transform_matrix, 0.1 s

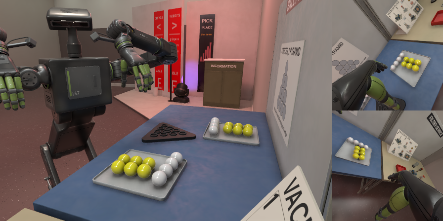R 336 -318 230, 0 0 -100, 100 0 0, 96, tips 15 -12 123, 21 106 124, 4 106 125, -13 107 122, -28 104 102. L 453 21 249, 0 0 -100, -100 0 0, 96, tips 15 12 123, 21 -106 124, 4 -106 125, -13 -107 122, -28 -104 102. Base. Camera 1101 -424 377, -70 66 -27, 69 73 0
right matrix: 0.001 1.000 -0.001 0.336 1.000 -0.001 0.004 -0.318 0.004 -0.001 -1.000 0.230; gripper: 0.096; thumb: 0.015 -0.012 0.123; index: 0.021 0.106 0.124; middle: 0.004 0.106 0.125; ring: -0.013 0.107 0.122; little: -0.028 0.104 0.102
left matrix: 0.001 -1.000 -0.002 0.453 -1.000 -0.001 0.003 0.021 -0.003 0.002 -1.000 0.249; gripper: 0.096; thumb: 0.015 0.012 0.123; index: 0.021 -0.106 0.124; middle: 0.004 -0.106 0.125; ring: -0.013 -0.107 0.122; little: -0.028 -0.104 0.102
base: 0.000 0.000 0.000

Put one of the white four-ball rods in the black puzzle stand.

right matrix: 0.001 1.000 -0.001 0.336 1.000 -0.001 0.001 -0.317 0.001 -0.001 -1.000 0.230
left matrix: 0.001 -1.000 -0.001 0.453 -1.000 -0.001 0.001 0.022 -0.001 0.001 -1.000 0.249
base: 0.000 -0.003 -0.017
